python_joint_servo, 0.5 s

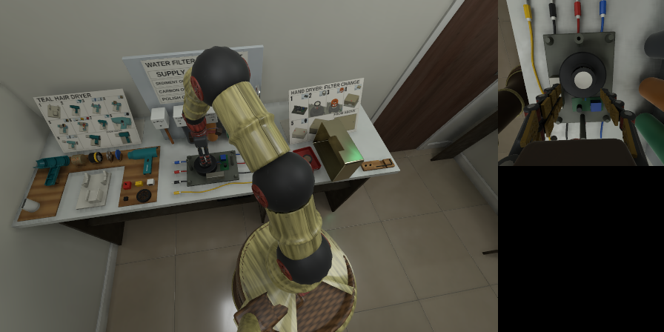R joints -3 32 23 90 0 34 -65, 635 29 131, 0 0 -100, 92 -39 0, 72. Torso joints 414. Head -32 59. Camera 39 158 990, 43 -27 -86, -52 -85 0
arm.servo_j([-0.046, 0.565, 0.398, 1.572, -0.001, 0.598, -1.127])
arm.gripper.move(0.072)
torso.move(0.414)
head.move(-0.551, 1.028)

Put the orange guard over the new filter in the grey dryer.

arm.servo_j([0.126, 0.378, 0.452, 1.775, 0.000, 0.533, -1.300])
arm.gripper.move(0.044)
